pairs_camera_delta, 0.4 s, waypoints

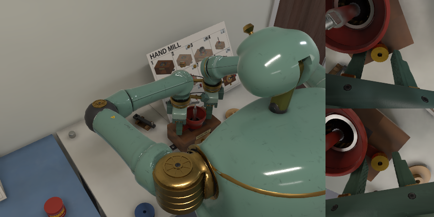R 177 11 1194, 2 72 69, 10 -69 72, 40. L 62 68 1138, 2 73 69, -10 68 -72, 40. Base. Camera 1731, -2 -73 -69

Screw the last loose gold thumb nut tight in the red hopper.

R: position x=-1 y=+0 z=+0 rotation rx=-1.1 ry=-33.4 rz=-32.1 grip=-13 | L: position x=+0 y=+0 z=+0 rotation rx=-0.8 ry=-33.8 rz=-31.6 grip=+1 | base forward=+0 left=+0 turn_left=+0.0
